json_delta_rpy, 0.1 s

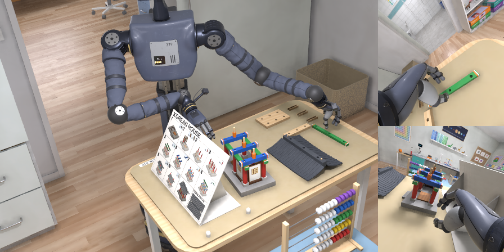R 329 171 119, 26 40 -88, 92 17 35, 31, tips 15 24 124, 24 70 126, 6 70 126, -10 40 66, -21 39 60. L 260 732 75, 0 -1 -100, 49 -87 0, 34, tips 15 -22 124, 24 -72 126, 6 -71 125, -10 -40 66, -21 -39 60. Base. Camera 1990 133 1263, -84 -3 -55, 3 100 -9

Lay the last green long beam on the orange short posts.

{"left": {"position": {"x": 0.0, "y": 0.1, "z": -0.5}, "rotation": {"roll": 0.0, "pitch": -0.1, "yaw": 0.2}}}
